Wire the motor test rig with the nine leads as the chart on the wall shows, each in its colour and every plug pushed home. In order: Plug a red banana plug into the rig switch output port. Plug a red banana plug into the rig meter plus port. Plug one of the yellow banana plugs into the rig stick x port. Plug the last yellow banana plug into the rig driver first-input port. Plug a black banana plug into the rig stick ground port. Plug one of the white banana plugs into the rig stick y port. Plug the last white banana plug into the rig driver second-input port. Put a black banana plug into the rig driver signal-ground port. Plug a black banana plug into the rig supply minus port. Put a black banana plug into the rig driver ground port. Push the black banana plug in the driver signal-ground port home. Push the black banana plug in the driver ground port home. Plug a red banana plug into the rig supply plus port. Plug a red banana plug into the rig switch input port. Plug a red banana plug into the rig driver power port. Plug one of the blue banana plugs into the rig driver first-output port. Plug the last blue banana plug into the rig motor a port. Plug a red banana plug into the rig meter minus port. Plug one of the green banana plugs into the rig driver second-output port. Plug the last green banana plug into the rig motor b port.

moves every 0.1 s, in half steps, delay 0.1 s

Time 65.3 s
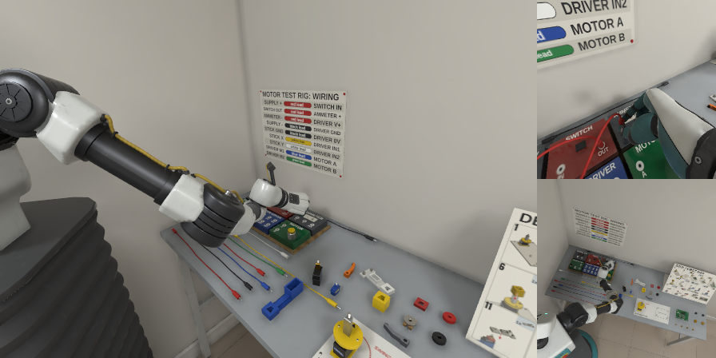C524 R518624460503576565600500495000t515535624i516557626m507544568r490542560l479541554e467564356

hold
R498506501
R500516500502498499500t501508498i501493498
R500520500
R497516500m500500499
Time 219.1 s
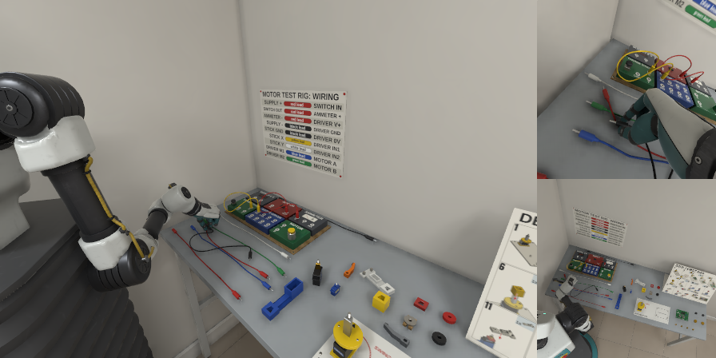C524 R431640462485597519579500561002t514533625i517554626m506545563r490543555l478541551e414592357

Rt502513497i501488496
hold
hold
hold
hold
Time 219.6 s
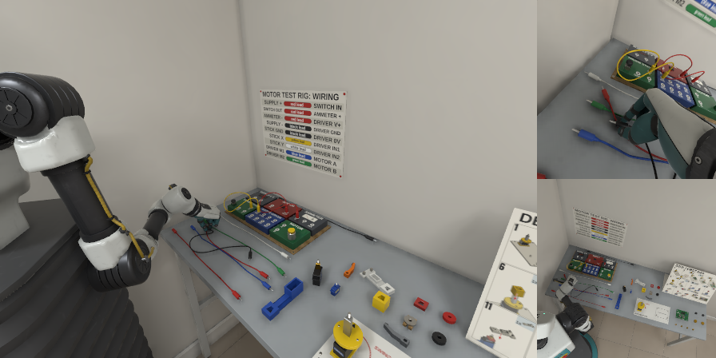C524 R431641462486597519579500561002t513532625i516553626m506545563r490543555l478541551e414592357

R499496498
hold
R499498498
hold
hold
hold
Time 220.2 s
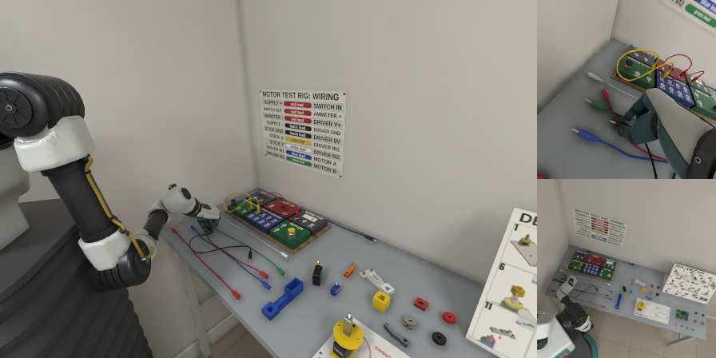C524 R431641462486597519579500561002t513532625i516553626m506545563r490543555l478541551e414592357

Ri502488496
Rt502509497i501495498m500499503r500499502l500499501
Rt502499499i500507500m500498507r500498506l500499503
Rt502493499i499516500m500499507r500499506l501497506
Rt501491499i498519499m500499508r500498508l501499507
Ri499512499
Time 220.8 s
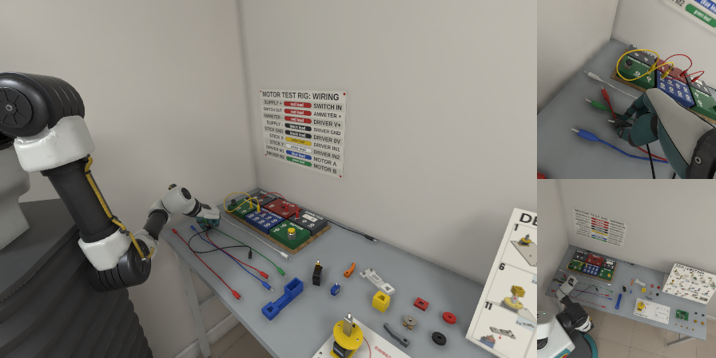C524 R431641462486597519579500561009t515529625i516563626m506544570r490542561l478539555e414592357

Rt500497500i500504499
Ri500499500l500500502
hold
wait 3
R500494500
R500474497502502499500
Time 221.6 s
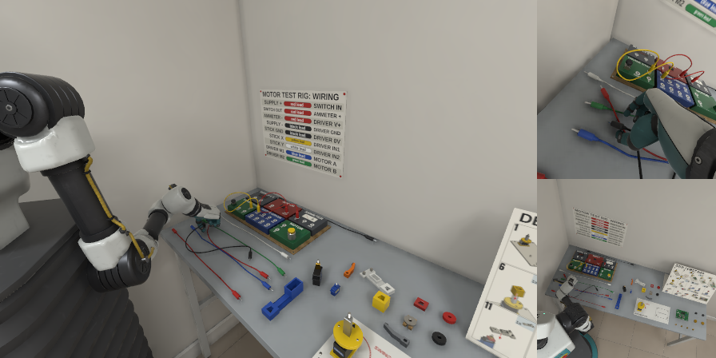C524 R431641462486597519579500561018t515524624i515570626m506543574r490540566l478539560e414592357

R507454492499504496500
R522444477492508491500
R540452460482512487500
R552466450472516484500
R555478450469516484500
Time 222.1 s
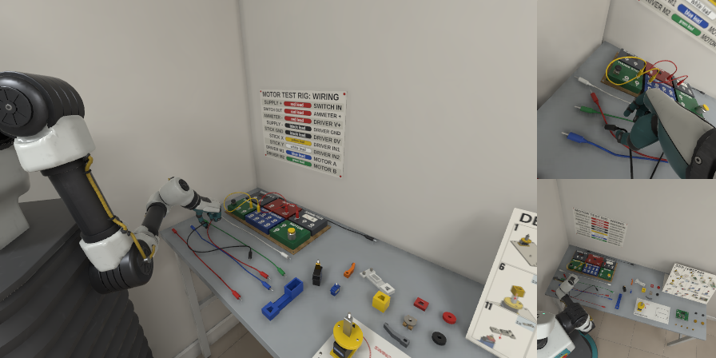C524 R436632457491598515582498557018t515524624i515570626m506543574r490540566l478539560e417591355

R554484452469516484500
R554490452467518485500
R554490452467518485500
R555492450467518485500
R555492450467516485500
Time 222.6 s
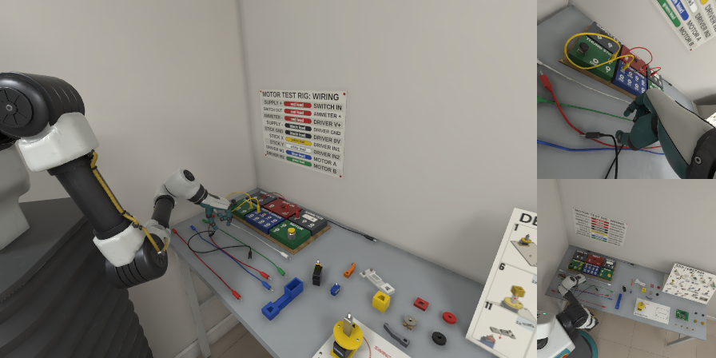C524 R450629444504599490589501545018t515524624i515570626m506543574r490540566l478539560e424590358

R555494453467518485500
R556494452467518485500
R556494452467518485500
R557498449467516488500
R556504452470516488500
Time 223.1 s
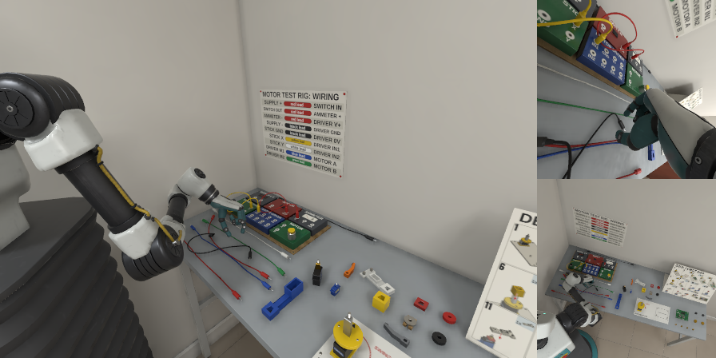C524 R464628431512592463595500531018t515524624i515570626m506543574r490540566l478539560e432588361

R544516459478512492500
R529524472486508496500
R513518484494504499500
hold
hold
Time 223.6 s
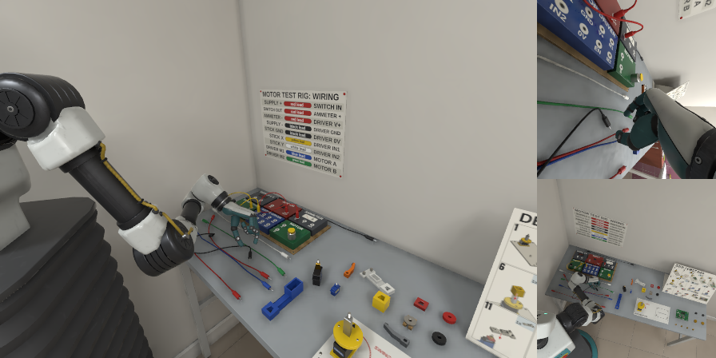C524 R474631422512584447598500522018t515524624i515570626m506543574r490540566l478539560e437586362

hold
hold
R498498501
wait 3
R497518503483500495500t500505500i500494500
R497538505468498492500
R495548509458496490500t500505500i500494500
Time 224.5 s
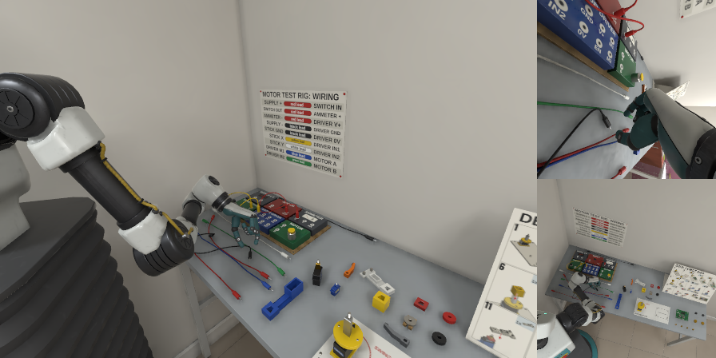C524 R474632422512582445598500522016t515525624i515569626m506543574r490540566l478539560e436586363

R496542508461496490500t499504500i500494500
R495532504477498493500t499504500i500494500
R497524500490498498500t500504500i501494500
R499516498t500505500i501493500
R499512498t500505500i501494500
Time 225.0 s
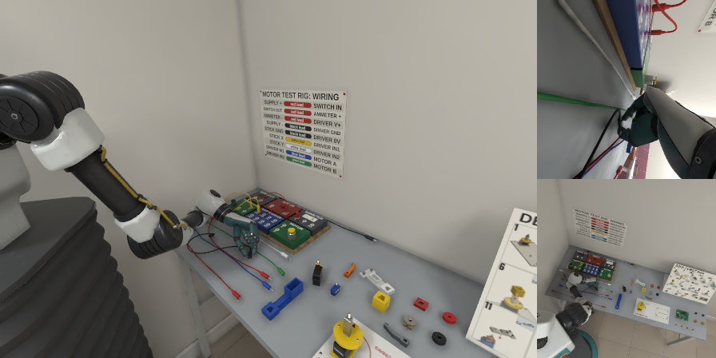C524 R474642422518565426597500524004t515532624i516559626m506543574r490540566l478539560e426587376

Rt500501499i500497499
Rt501505498i501494497r500500499l500500499
R497504497t502509497i502490496m500500497r500500497l501500497
R497500497
Rt501507498m500500497r500500497l501501497
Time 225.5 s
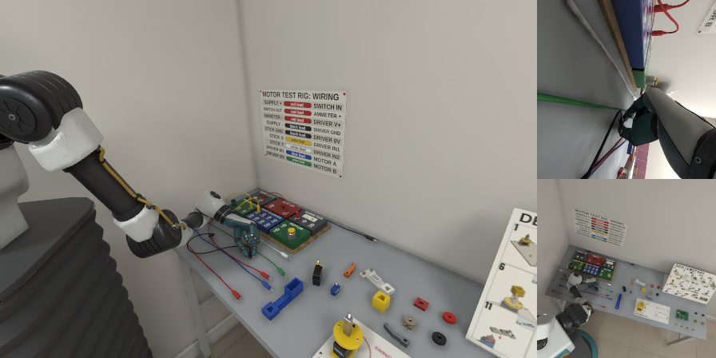C524 R474642422519565426597499524001t515534624i516557626m506543573r490540565l479539559e426587377

R496500498m500500497r500500497l501500497
Rm500500497l501500498
Rm500500497r500500497l500500498
hold
R496486498499500498500m500500497r500501497l500500498
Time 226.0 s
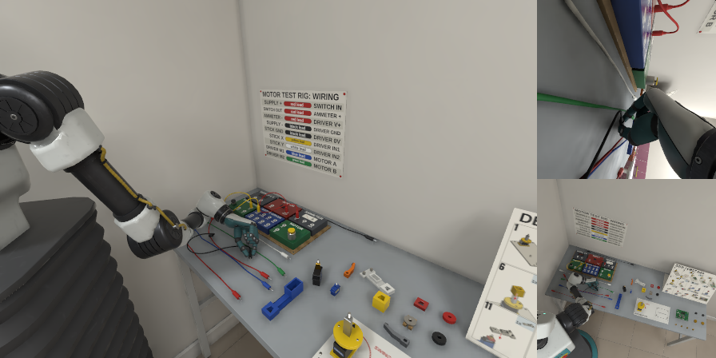C524 R474642422519565426597500524000t515535624i516556626m506543568r490540560l479540555e426587377

R494460499499500496500
R494430499500494487500t501506498i501493497m500500497l500501498
R494410499505484481500t501504499i500496499m500501498r499502499l500501499
R492402493507478474500i500497499m500501501r499501501l500501500
R492396491510474471500t502506499i501496499l500500501
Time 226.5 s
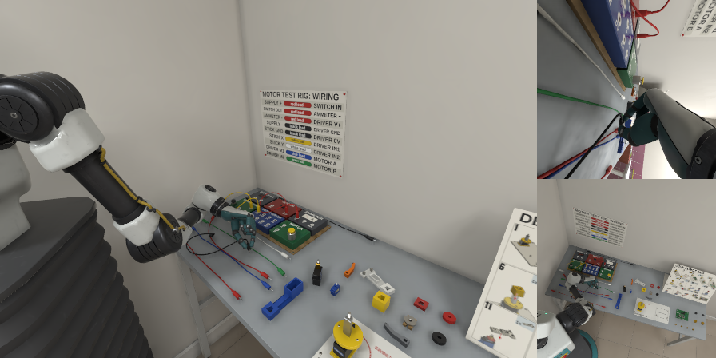C524 R474632423527564428596493529001t515533624i516555625m506544564r490541557l479540552e427588372

R493392488509474470500i501494498
R492386486509476470500t501507498
R493382485511480468500t501508498i501493498m500500499r500501499
R495382484512482470500t501509497i501492497m500500498l500501499
R496382483510484471500r500501498
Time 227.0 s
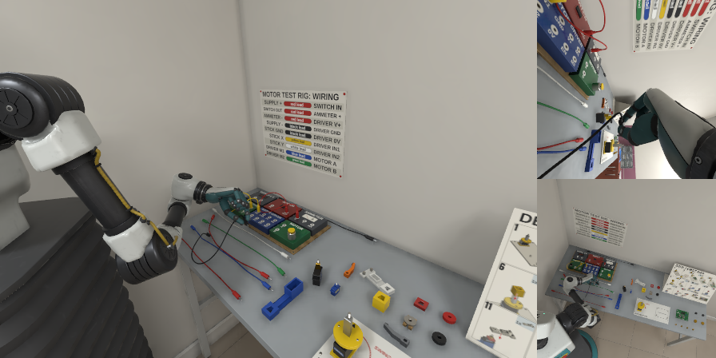C524 R473605420555560442583467545001t515534624i516556626m506544566r490542558l478540553e429589358

R496380483510484471500i501491497m500500498l500501498
R495382484510486471500
R495380484509486470500
R495380484509488470500
R497382484509488470500
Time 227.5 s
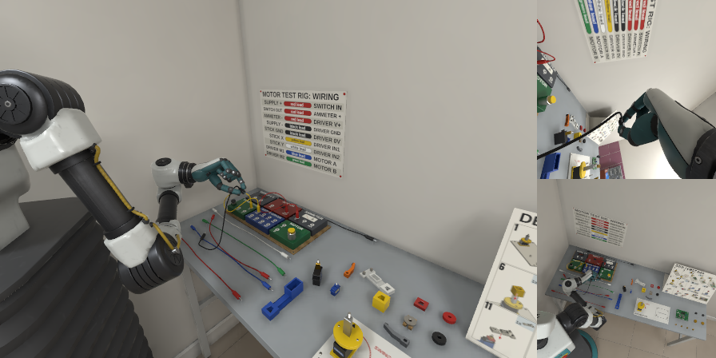C524 R474574416577547457564443551001t515534624i516555625m507545563r490543556l478542551e437585350

R496384485509488470500
R497384487511486468500
R494382489511486468500t501508498i501494498
R494382492511488468500t501507498m500500501l501500501
R492396496511490476500i501495499r500500501
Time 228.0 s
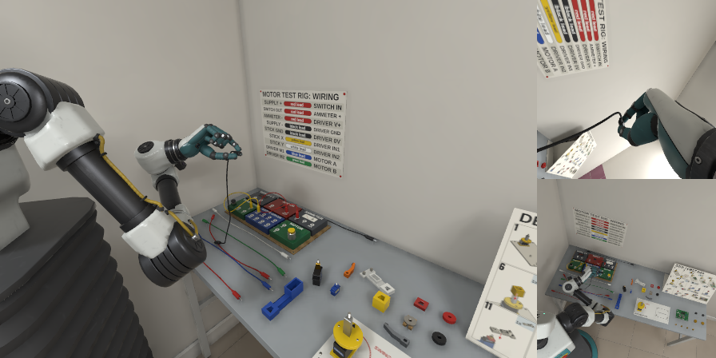C524 R474548413589531468544427552001t515534624i516555625m507545563r490543556l478542551e449579350

R492426499513492484500t501506499i501496499m500500502r500499502l501499502
R491478502517492499500t501505499m500499503r500499502l501499502
R493534503518494513500t500502500i500497499r500499502
R493572508519494526500t500501500l500500502
R490580513519494531500t499501501i500499501m500500508r500499507l500498506
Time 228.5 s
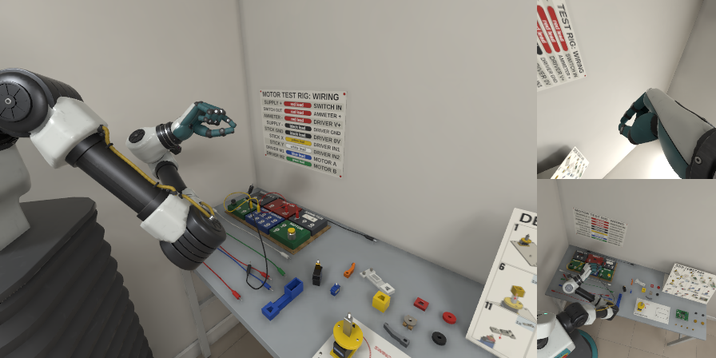C524 R473536413594528479535417544000t516538623i517552625m507544567r490542559l479541553e456574352

R485572520522492534500t499502501r500499507
R480566526522490534500t499503501
R480548523519490526500t500505500
R486526514t501505498i501495498
R494504505t501505498m500500497r500500497l500501498
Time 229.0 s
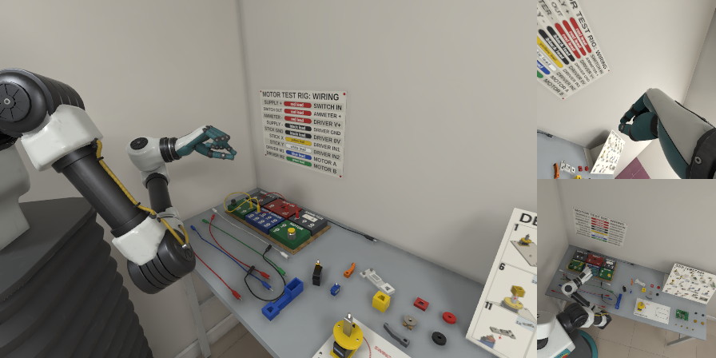C524 R470555418584554492553422534000t515539625i517552626m507544574r490540566l479539559e441584348

Rl501501498
Rt500505499i499500500r500500498
R496498501m499500500
Rt500505499i500501500m500500501r500500501l500500501
Rt501506498i501498499m500500501
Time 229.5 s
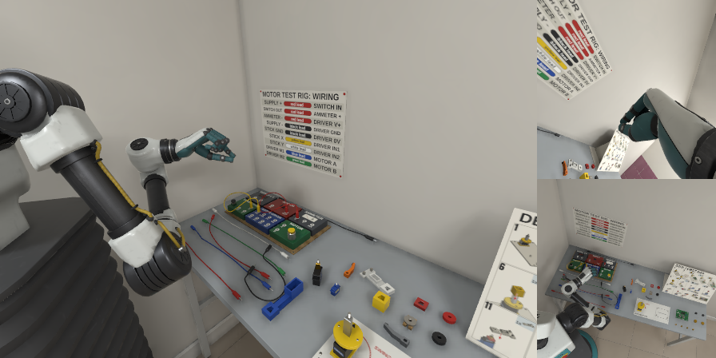C524 R469556419583555493554422533000t515539625i517550625m506544572r490540564l479540557e440584348

Rt501505498m501500500r500501500
Rt500502499i500501500m500500501r500500501
Rt500503499
Rt500504499i499501500
hold
Ri500501500
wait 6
Rt500504499
hold
Ri500502500
Rt500503499
hold
hold
hold
Rt500504499i500501500
hold
hold
R502514499498502501500t501501499i500504501
R507538497494502505500t500494500i498512502l500500501
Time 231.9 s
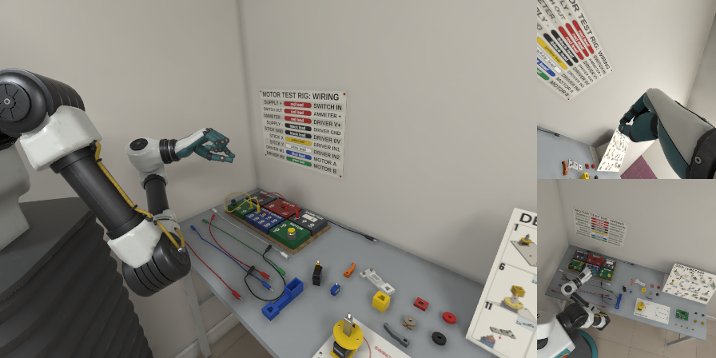C524 R469556419583555493554422533000t514538625i518549625m506544573r490540565l479540558e439584348

R515564493487502513500t500486500i498520502m500500501r500500501
R518578491479500522500t500485500i498520500
R520586489474498529500t500490499
R520586489474496531500
R521584491474498531500t500499500i499502500
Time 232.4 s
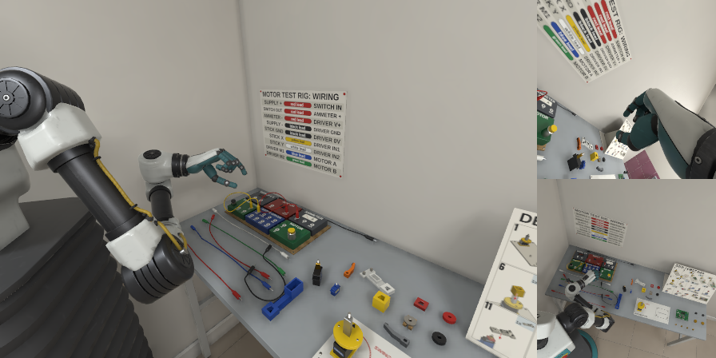C524 R474574416574566484565437543019t514523624i516570626m506544574r490540566l479539559e443581342

R521584494474498531500
R521584494471498531500t500501500
R521582494474500531500
R519578492474502531500
R519576495475504533500
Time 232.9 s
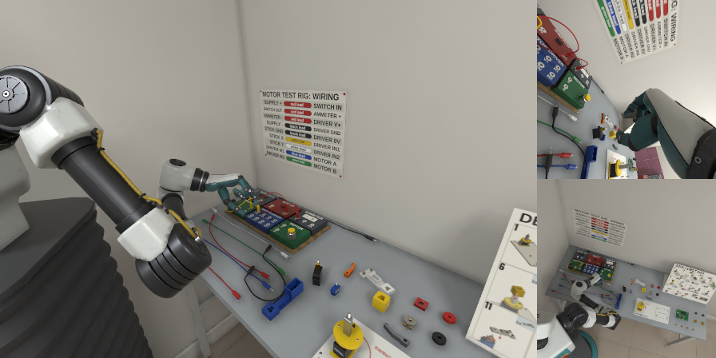C524 R479596413555578469577467554019t515523624i515571626m506544574r490540566l479539559e453574338

R519576495475506533500
R519576495478506530500
R518572493484504525500
R513564494491504518500
R509544495498502510500
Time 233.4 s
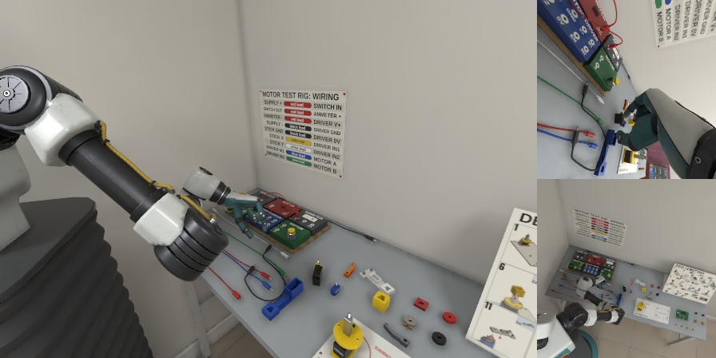C524 R483615410534581453584497554019t515524624i515571626m506544574r490540566l479539559e461568341

R502520499
hold
R497496503500500500500
hold
hold
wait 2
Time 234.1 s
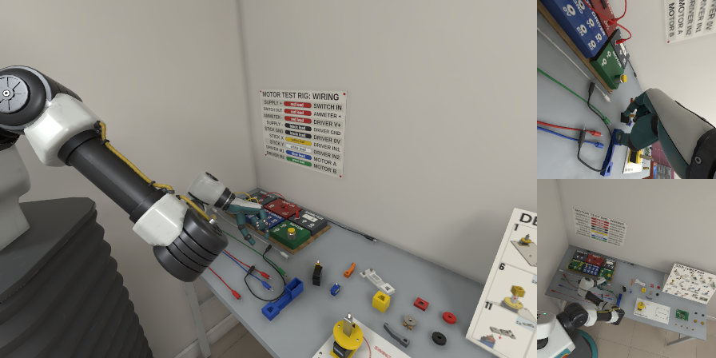C524 R484619410531582452584500554019t515524624i515571626m506544574r490540566l479539559e461568341

hold
R498498504
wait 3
R501504517504492499500
R504510530509484498500
R504512533512474496500
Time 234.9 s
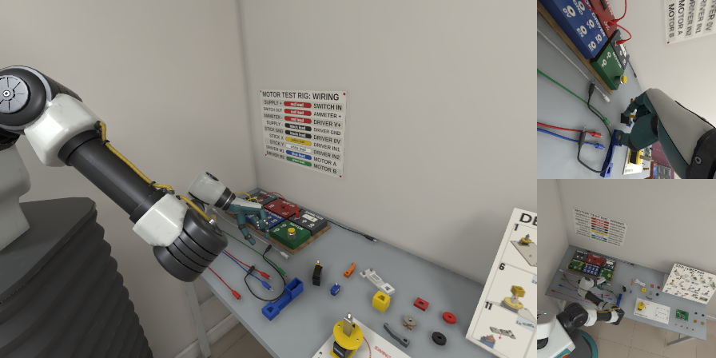C524 R484619411531583453584499555019t515524624i515571626m506544574r490540566l479539559e460569341

R502508524513468494500
R500506513514464492500
R499502508512462490500
R498502507511462488500
R496502508510462487500
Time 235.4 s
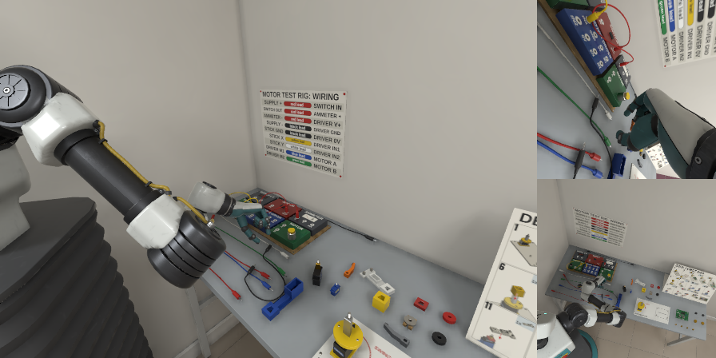C524 R486622417546584472566489574019t515524624i515571626m506544574r490540566l479539559e461566335

R497504505508464488500
R498504504506464488500
R498502504506462488500
R498502504506462488500
R498502504503462487500
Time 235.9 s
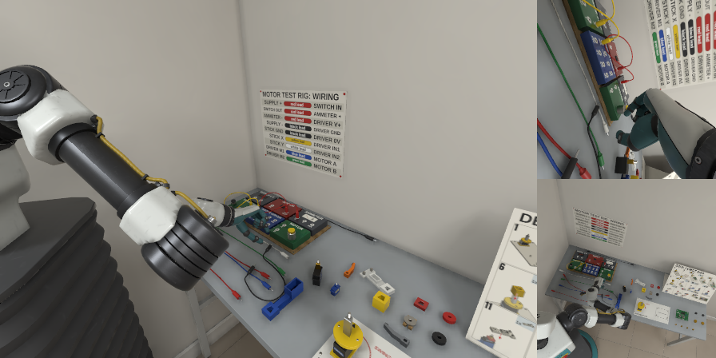C524 R486623419560580494538478590019t515524624i515571626m506544574r490540566l479539559e465559328

R498502504502462486500
R498504507500462487500
R498504507500464487500
R499504506497464487500
R501502504496464485500
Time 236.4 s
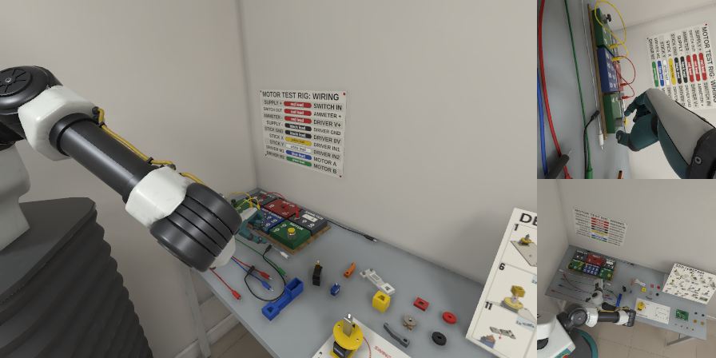C524 R487624421567572515506475597019t515524624i515571626m506544574r490540566l479539559e471549327

R499502506496462485500
R499502506496462485500
R501504507494464487500
R502504509493464485500
R500506510492464486500
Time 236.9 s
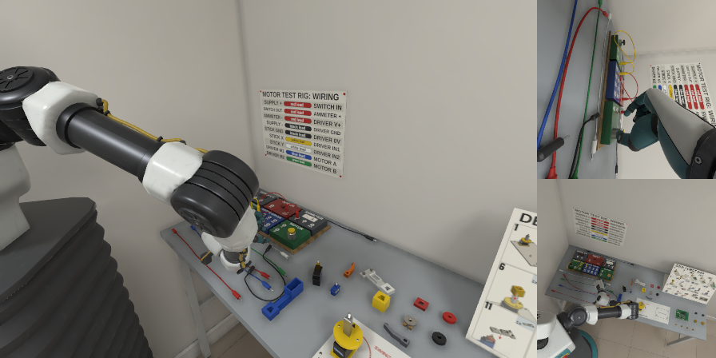C524 R487625422568565534473479594019t515524624i515571626m506544574r490540566l479539559e478539332

R500506510492464486500
R503508513488464489500
R505510516485466491500
R505520519481474495500
R504526517479482499500
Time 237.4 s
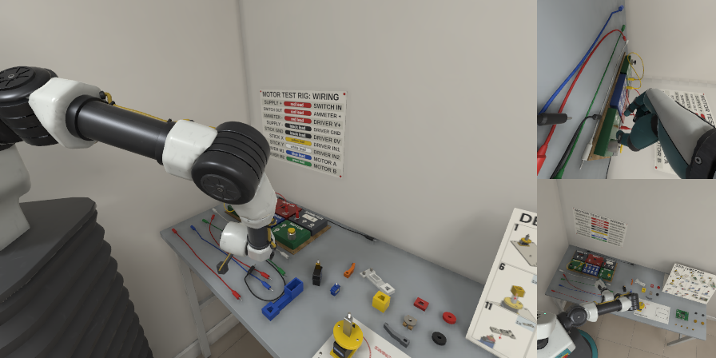C524 R488627425562561549444491582019t515524624i515571626m506544574r490540566l479539559e483532342

R500520510484492500500
R498506504
hold
hold
hold
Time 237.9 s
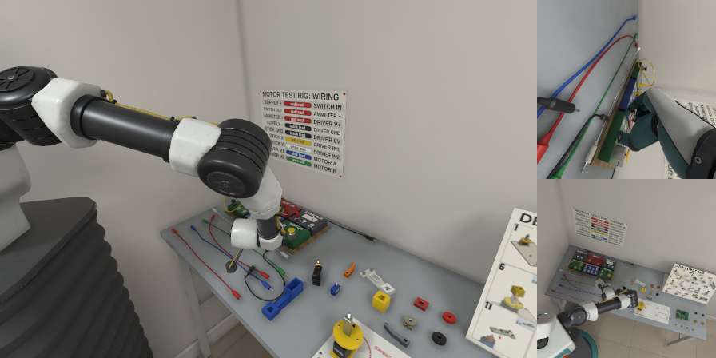C524 R489632427559566547438500578019t515524624i515571626m506544574r490540566l479539559e483533344

hold
hold
R496512501t500504501i500494500
R496526501
R496538498t500504500i500494499
R497534500t500506500i500494500
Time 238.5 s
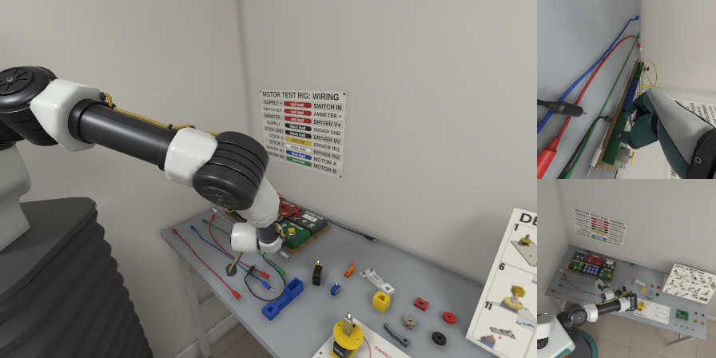C524 R489636427559566547438500578013t515527625i515566626m506544574r490540566l479539559e482537342

R496528501
R497520503t500505500i500496500
R496512501t500505500i501494500
R497506500t500505500i501494500
Rt500505500i501494500
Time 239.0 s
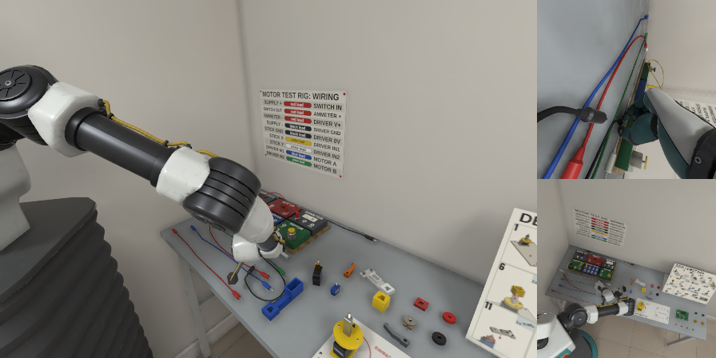C524 R489642427559565547438500578002t514534625i516559626m506544574r490540566l479539559e477546340

Rt501504499i501496499
Rt502508497i501492496m500500498r500500498l500500498
Rt502509497i501490496m500500497r500500497
Rt502510497i502489496m500500497l501500497
Ri502489497m500500497r500500497
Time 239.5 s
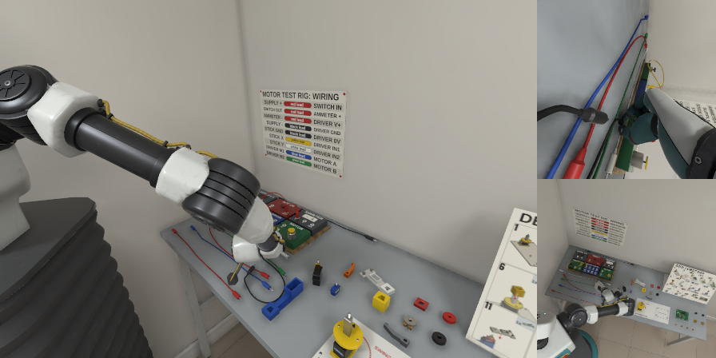C524 R489642427559566547438500578000t514535624i516558626m506544572r490540564l478540558e477546340

Rm500500497r500500497l501501498
Rm500500497l501500498
R494494502499506498500m500500497r500500497l500500498
R494492505499514498500
R489490506500518500500m500500497r500501497l500500498
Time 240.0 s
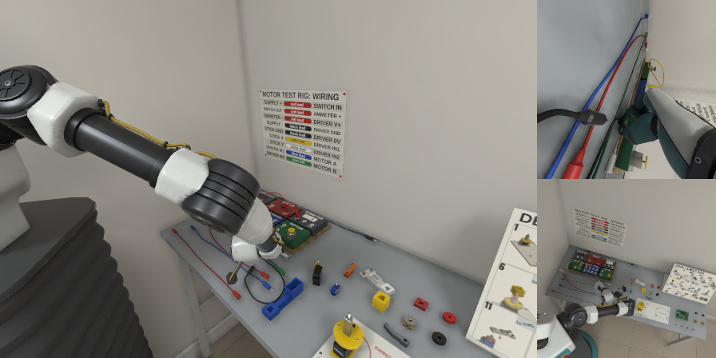C524 R488642427560566546440500580000t515535624i516557626m506544567r490540560l479540554e477546339

R491490505500518500500
R489492506500518500500m500500497r500501498l500501498
R491494508502518499500
R491494508502520499500
R492494506500520497500m500501499r499501499l500501499
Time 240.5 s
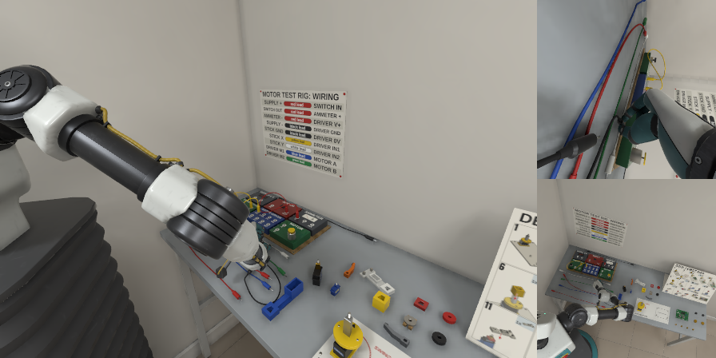C524 R487641428566566536453500588000t515536624i516556626m507544564r490541557l478541552e472552334

R491494505499520498500
R491494508499520498500
R489496509500524500500
R489496512500530500500
R488498510500536500500
